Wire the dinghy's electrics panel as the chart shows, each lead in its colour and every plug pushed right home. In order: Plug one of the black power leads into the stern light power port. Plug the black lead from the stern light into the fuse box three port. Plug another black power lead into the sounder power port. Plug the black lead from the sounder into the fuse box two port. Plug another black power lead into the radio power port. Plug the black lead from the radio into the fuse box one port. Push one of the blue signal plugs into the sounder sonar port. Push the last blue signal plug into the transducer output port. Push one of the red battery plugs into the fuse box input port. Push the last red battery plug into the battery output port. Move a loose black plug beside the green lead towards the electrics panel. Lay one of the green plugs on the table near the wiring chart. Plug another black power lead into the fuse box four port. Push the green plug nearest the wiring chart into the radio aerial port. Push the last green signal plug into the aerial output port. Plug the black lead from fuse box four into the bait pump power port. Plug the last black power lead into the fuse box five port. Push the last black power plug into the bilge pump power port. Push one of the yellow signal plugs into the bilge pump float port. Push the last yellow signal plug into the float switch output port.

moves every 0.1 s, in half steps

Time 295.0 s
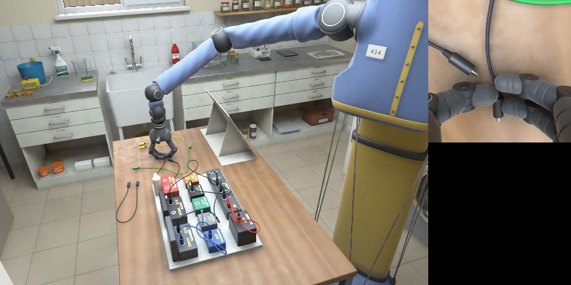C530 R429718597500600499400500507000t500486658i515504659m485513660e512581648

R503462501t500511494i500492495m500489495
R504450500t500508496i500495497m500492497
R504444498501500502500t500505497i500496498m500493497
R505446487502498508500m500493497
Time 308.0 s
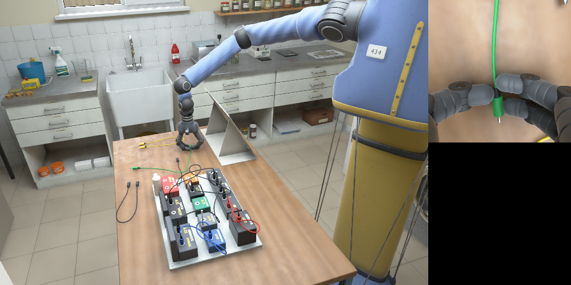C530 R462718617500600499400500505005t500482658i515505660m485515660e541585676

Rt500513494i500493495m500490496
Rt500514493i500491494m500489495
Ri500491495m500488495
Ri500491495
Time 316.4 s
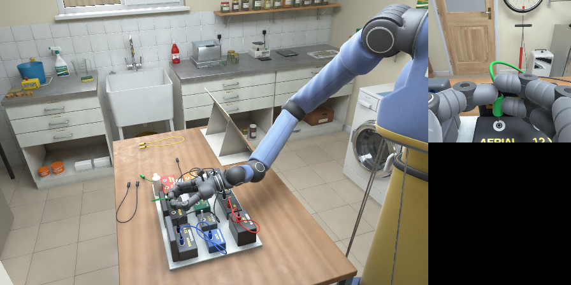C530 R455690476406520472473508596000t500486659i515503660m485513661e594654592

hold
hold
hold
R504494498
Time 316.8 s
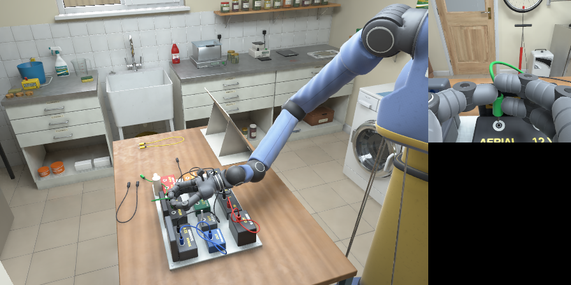C530 R455690476406520472473508596000t500486659i515503660m485513661e594654592

R504494498
hold
hold
hold
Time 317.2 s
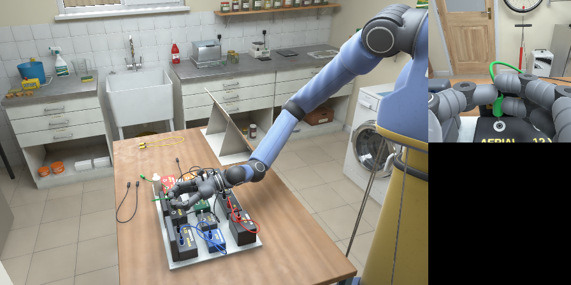C530 R455689476406520472473508596000t500486659i515503660m485513661e594654592

hold
hold
hold
R502506499500500504500
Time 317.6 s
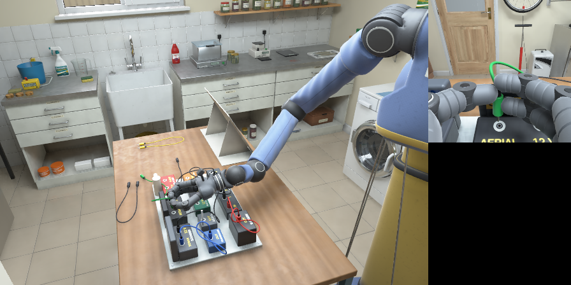C530 R455689476406520472473508596000t500486659i515503660m485513661e594654592

R502514499502500508500e499504494
R500514500e497502495
R497508499e498502496
R502506499
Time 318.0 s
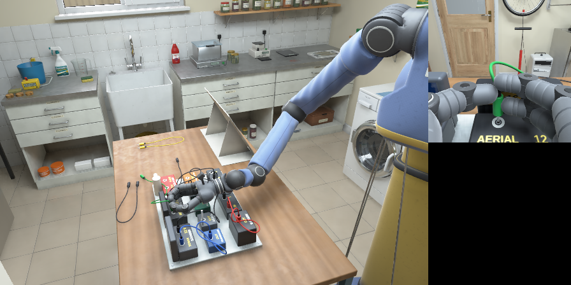C530 R454693476405517472473506596000t500486659i515503660m485513661e594656591

R509502500502500499500
R509504500501500497500
R505508502
R504512500501500497500t500509494i500494496m500491496
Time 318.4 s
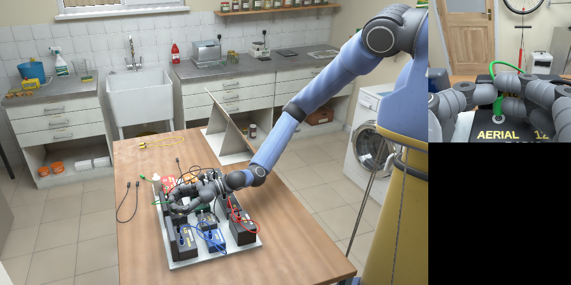C530 R455694476406518473473506596000t500486660i515503660m485513661e594656591

R504514500t500510493i500493495m500490495
R502514499501500497500t500512493i500492495m500489495
R502518499t500513492i500491495m500488494
R504518500501498497500t500514491i500490494m500487493
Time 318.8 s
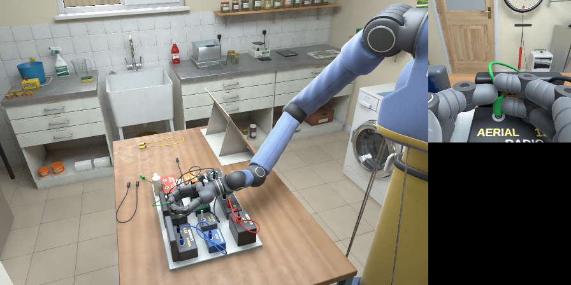C530 R455695476406519473473507596000t500486659i515502660m485513661e594656590

Rt500515491
Ri500490494
hold
hold
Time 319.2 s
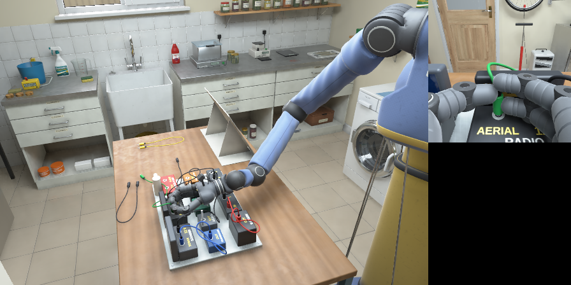C530 R455695476406520472473507596000t500486659i515502659m485513661e594656591

hold
hold
hold
hold
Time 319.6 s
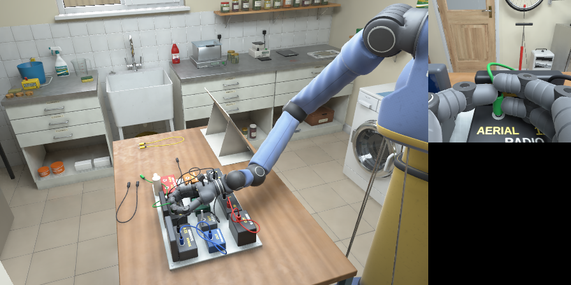C530 R455695476406520472473507596000t500486659i515502659m485513661e594656591

hold
hold
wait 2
R504518498
R504522500
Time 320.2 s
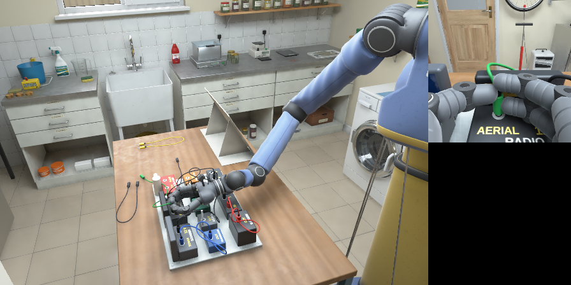C530 R455696476406519472473507596000t500486659i515502660m485513661e594656591

R504522500501500497500
hold
hold
hold
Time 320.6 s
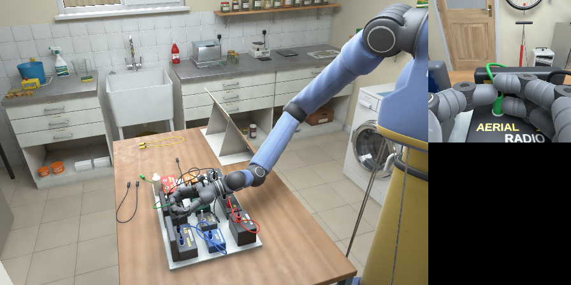C530 R455697477406520472473507596000t500486659i515502659m485513661e595656591

hold
hold
hold
hold
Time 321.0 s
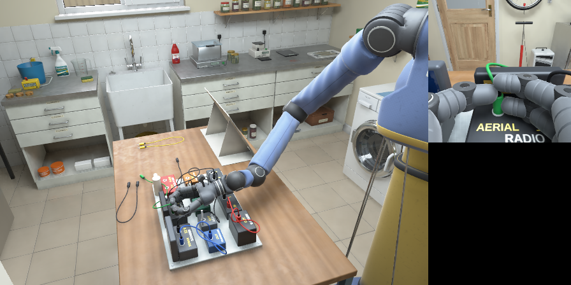C530 R455697477406520472473507596000t500486659i515502659m485513661e595656591

hold
hold
hold
hold
